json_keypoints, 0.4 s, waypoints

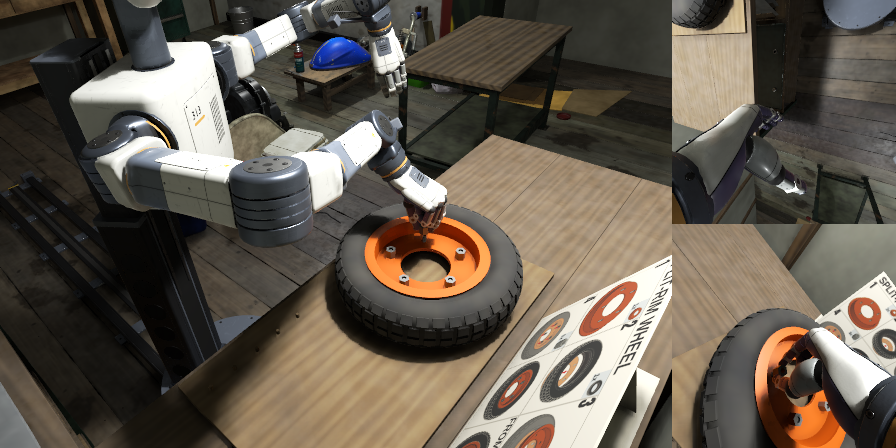R 573 -83 101, 0 0 -100, 97 -23 0, 5, tips 15 32 124, 16 59 125, 6 45 63, -11 43 56, -22 42 51. L 461 408 226, 4 73 -69, -27 67 69, 96, tips 15 12 123, 21 -105 124, 4 -106 125, -13 -107 121, -28 -104 103. Base. Camera 543 -835 700, -15 77 -62, 99 14 -7
{"right": {"points": [572.7, -83.0, 221.1, 560.7, -80.2, 101.0, 585.0, -85.8, 101.1], "thumb": [15.2, 32.4, 124.2], "index": [15.7, 59.2, 125.0], "middle": [6.5, 45.5, 62.6], "ring": [-10.5, 43.2, 55.6], "little": [-21.9, 41.8, 50.6]}, "left": {"points": [456.2, 320.4, 308.2, 445.3, 446.4, 266.2, 476.1, 368.9, 185.6], "thumb": [14.8, 11.9, 122.7], "index": [21.1, -105.5, 124.1], "middle": [3.7, -106.2, 125.1], "ring": [-12.5, -107.1, 121.2], "little": [-28.4, -103.9, 102.6]}, "base": [0.0, 0.0, 0.000]}

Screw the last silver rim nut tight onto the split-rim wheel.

{"right": {"points": [573.8, -85.1, 213.4, 564.3, -82.9, 93.4, 583.8, -87.4, 93.5], "thumb": [18.1, 46.4, 119.2], "index": [17.7, 46.5, 120.6], "middle": [6.4, 45.5, 62.6], "ring": [-10.8, 43.5, 55.3], "little": [-21.0, 40.9, 51.0]}, "left": {"points": [456.3, 320.3, 308.1, 445.4, 446.3, 266.2, 476.2, 368.8, 185.6], "thumb": [14.9, 12.0, 122.7], "index": [21.1, -105.7, 124.0], "middle": [3.8, -105.6, 125.1], "little": [-28.4, -104.0, 102.5]}, "base": [-0.1, 0.1, 0.000]}
